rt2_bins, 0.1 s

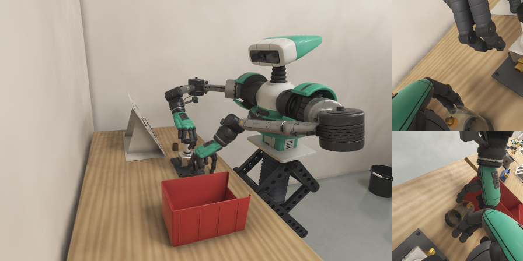R 441 -28 135, -1 -1 -100, -22 98 -1, 56, tips 14 7 124, 24 78 125, 6 79 126, -10 40 66, -21 39 59. L 424 121 81, -1 0 -100, -97 26 1, 47, tips 15 -13 124, 24 -74 126, 6 -75 125, -10 -43 56, -22 -42 51. Base. Camera 719 833 511, -32 -89 -33, -94 33 4

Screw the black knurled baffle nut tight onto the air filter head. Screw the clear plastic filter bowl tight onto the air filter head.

0 129 126 128 128 128 128 126 129 129 128 128 128 128 128 128 128 128 128 128 128 128 128 128 128 128 128 128 128 170 128 128 128 128 128 128 128 128 128 128 128 128 128 128 128 128 128 128
